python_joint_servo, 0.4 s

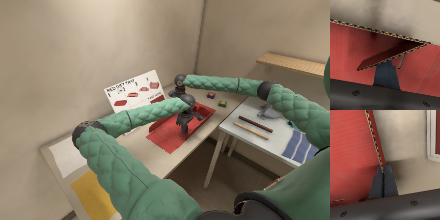R joints 80 34 -87 83 82 -87 -65, 897 -159 51, 0 0 -100, 91 42 0, 2. L joints 78 22 -90 105 -102 88 -73, 684 -79 32, 0 0 -100, -41 91 0, 0. Torso joints 626. Base. Camera 79 349 701, 73 -36 -58, -42 -91 3
right.servo_j([1.404, 0.589, -1.512, 1.453, 1.430, -1.516, -1.139])
right.gripper.move(0.002)
left.servo_j([1.362, 0.388, -1.570, 1.829, -1.788, 1.542, -1.272])
left.gripper.move(0.000)
torso.move(0.626)
base.move(0.000, 0.000, 0.000)

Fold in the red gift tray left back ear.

right.servo_j([1.401, 0.591, -1.512, 1.455, 1.428, -1.511, -1.140])
right.gripper.move(0.000)
left.servo_j([1.400, 0.478, -1.544, 1.907, -1.741, 1.570, -1.289])
